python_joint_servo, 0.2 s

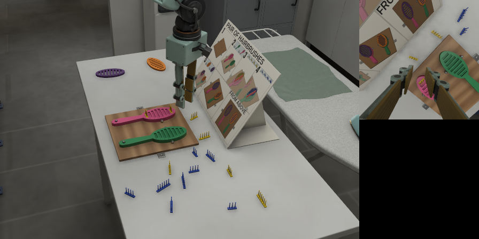R joints -5 53 71 0 57 61, 986 89 971, -1 0 -100, -83 -56 1, 37. Torso joints 153. Base. Camera 577 -1038 1779, 26 76 -60, 95 -32 1
arm.servo_j([-0.092, 0.928, 1.234, 0.004, 0.989, 1.063])
arm.gripper.move(0.037)
torso.move(0.153)
base.move(0.000, 0.000, 0.000)

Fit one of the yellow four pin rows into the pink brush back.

arm.servo_j([-0.084, 0.958, 1.181, 0.007, 1.000, 1.211])
